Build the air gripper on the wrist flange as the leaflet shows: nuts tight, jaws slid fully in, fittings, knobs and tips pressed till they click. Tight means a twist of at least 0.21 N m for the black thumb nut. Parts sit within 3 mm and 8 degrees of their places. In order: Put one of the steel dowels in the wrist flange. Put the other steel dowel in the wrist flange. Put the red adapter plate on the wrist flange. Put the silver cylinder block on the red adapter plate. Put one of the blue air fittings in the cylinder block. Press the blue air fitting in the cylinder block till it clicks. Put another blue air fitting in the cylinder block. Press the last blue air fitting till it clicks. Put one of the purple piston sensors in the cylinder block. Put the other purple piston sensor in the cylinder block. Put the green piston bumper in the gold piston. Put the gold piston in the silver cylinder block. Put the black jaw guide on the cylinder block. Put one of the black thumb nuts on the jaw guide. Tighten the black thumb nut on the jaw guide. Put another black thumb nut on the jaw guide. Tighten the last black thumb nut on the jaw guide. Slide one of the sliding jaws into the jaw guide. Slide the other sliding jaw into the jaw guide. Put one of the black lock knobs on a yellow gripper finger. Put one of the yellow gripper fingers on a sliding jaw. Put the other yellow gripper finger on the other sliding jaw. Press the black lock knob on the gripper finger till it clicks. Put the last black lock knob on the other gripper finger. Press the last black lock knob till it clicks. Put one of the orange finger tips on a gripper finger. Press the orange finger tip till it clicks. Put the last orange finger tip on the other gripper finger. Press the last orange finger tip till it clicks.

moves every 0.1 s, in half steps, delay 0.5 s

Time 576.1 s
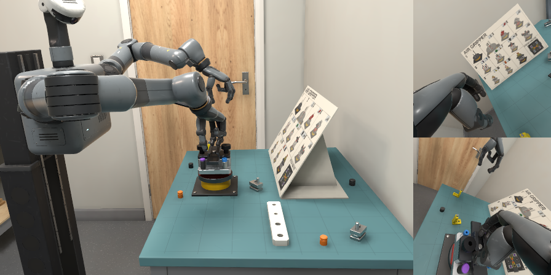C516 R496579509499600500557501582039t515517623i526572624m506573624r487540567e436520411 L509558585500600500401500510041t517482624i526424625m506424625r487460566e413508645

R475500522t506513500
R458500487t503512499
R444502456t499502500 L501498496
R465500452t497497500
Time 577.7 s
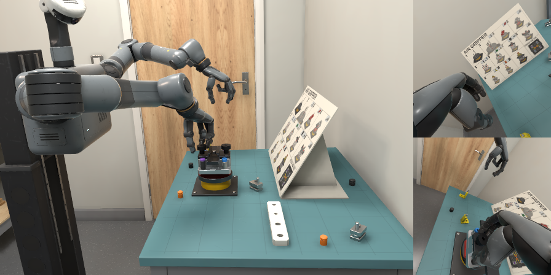C516 R487579504499600501557500582042t517520624i526577625m506579625r487540567e428519406 L509558584500600500400500510041t517482624i526424625m506424625r487460566e413508645

R518500473i499493499m500490497
R517500469i499490499
R520502473i499488499m500502501e496492499
R526502485i499485498m500507502
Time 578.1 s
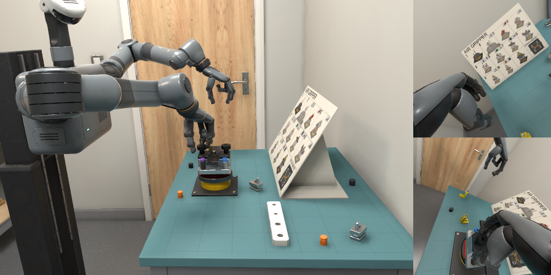C516 R487579504499600501557500582041t517520624i526577625m506577625r487540567e428519406 L509558585500600500400500510041t517482624i526424625m506424625r487460566e413508645

R527500526i499488498m500507502
R526498562i500500501
R510498561i500505501 L501502504
R488500538i501506501
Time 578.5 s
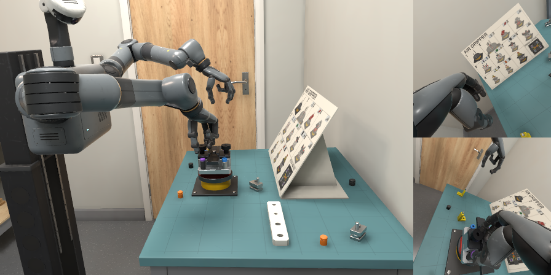C516 R491579500499600501557500582037t517520624i527580625m506566622r487540567e427518406 L509558584500600500400500510041t517482624i526424625m506424625r487460566e413508645

R473500515
R466500507
R470498516t507504500
R476498530t508505500
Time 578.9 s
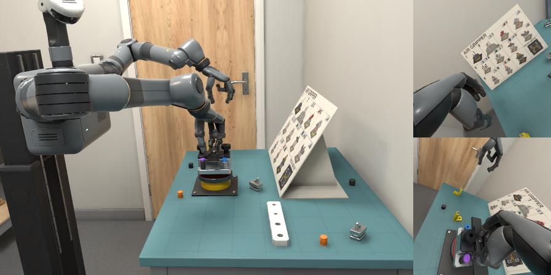C516 R496579507499600501557500582035t517520624i526569624m506574624r487540567e436520411 L509558584500600500401500510041t517482624i526424625m506424625r487460566e413508645

R479498533t507509500
R475500522t506512499 L501500504
R458500487t502511499
R444502456t499502500e440482462 L501498496
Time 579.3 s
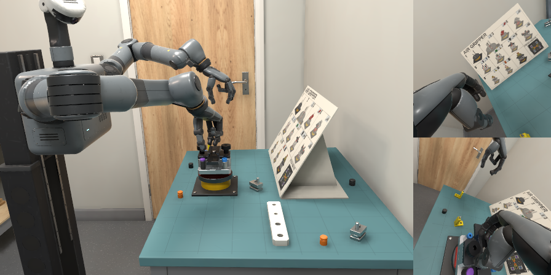C516 R492579509499600501557500582042t512515623i526573625m506574624r487540567e435520411 L509558583500600500401500510041t517482624i526424625m506424625r487460566e413508645

R465500452t497498500
R498500467t497496500
R522500484t498497500
R533502488
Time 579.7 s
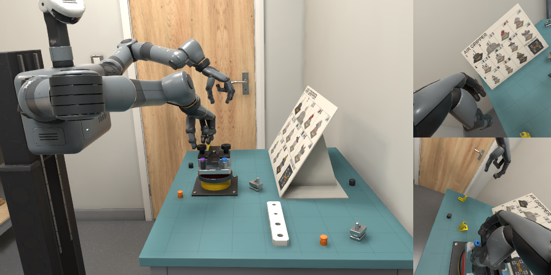C516 R487579514499600501557500582036t520521623i526574625m506574624r487540567e434520410 L509558585500600500400500510041t517482624i526424625m506424625r487460566e413508645

R536502483m500495499
R532500474m500493499 L502500492
R526500475m500491498
R523500476m500490498
